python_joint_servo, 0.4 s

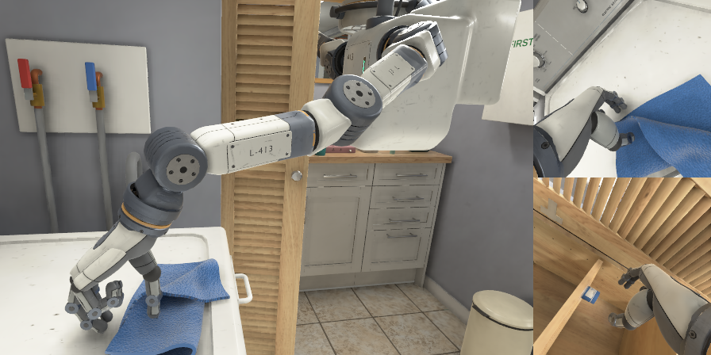R joints -19 121 -48 114 72 69 -75, 399 -345 1170, 99 -3 -12, 3 100 -1, 59, tips 15 10 124, 24 84 126, 6 83 125, -10 40 66, -22 39 59. L joints 57 34 -30 27 55 -57 -26, 569 400 967, -17 1 -99, -98 6 17, 48, tips 15 -15 125, 25 -78 126, 6 -79 125, -10 -40 62, -22 -40 56. Torso joints 738. Camera 471 789 1256, -19 -95 -26, -98 19 4
right.servo_j([-0.331, 2.111, -0.836, 1.988, 1.259, 1.207, -1.301])
right.gripper.move(0.059)
right.move_thumb(0.015, 0.010, 0.124)
right.move_index(0.024, 0.084, 0.126)
right.move_middle(0.006, 0.083, 0.125)
right.move_ring(-0.010, 0.040, 0.066)
right.move_little(-0.022, 0.039, 0.059)
left.servo_j([0.996, 0.592, -0.526, 0.472, 0.968, -0.996, -0.455])
left.gripper.move(0.048)
left.move_thumb(0.015, -0.015, 0.125)
left.move_index(0.025, -0.078, 0.126)
left.move_middle(0.006, -0.079, 0.125)
left.move_ring(-0.010, -0.040, 0.062)
left.move_little(-0.022, -0.040, 0.056)
torso.move(0.738)

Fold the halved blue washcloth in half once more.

right.servo_j([-0.331, 2.112, -0.837, 1.989, 1.259, 1.207, -1.301])
right.move_thumb(0.015, 0.009, 0.125)
right.move_index(0.024, 0.083, 0.126)
right.move_middle(0.006, 0.084, 0.125)
right.move_little(-0.021, 0.039, 0.059)
left.servo_j([0.846, 0.712, -0.457, 0.779, 1.016, -0.988, -0.372])
left.gripper.move(0.051)
left.move_thumb(0.015, -0.014, 0.124)
left.move_index(0.023, -0.079, 0.126)
left.move_middle(0.006, -0.080, 0.125)
left.move_ring(-0.010, -0.041, 0.065)
left.move_little(-0.021, -0.040, 0.059)
